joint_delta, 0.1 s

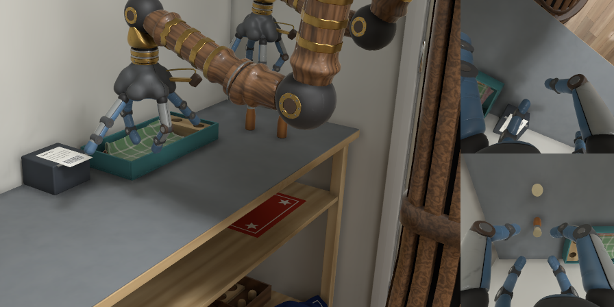R joints -6 23 19 84 -5 -100 -66, 722 -316 178, 10 2 -99, 60 80 8, 88, tips 0 -60 179, 50 0 179, 0 48 179, -50 0 179. L joints -17 3 20 107 -1 -110 -8, 549 262 159, 0 0 -100, -100 7 0, 50, tips 0 35 179, 146 0 157, 0 -35 179, -145 0 158. Torso joints 610. Base. Camera -531 1216 700, 61 -70 -37, -75 -67 3

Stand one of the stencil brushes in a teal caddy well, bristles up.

R499500500500499500502479t500512500i487500500m500487500r513500500 L500500500500500500500501t500500500i499500500m499499500r501500500 B500500500
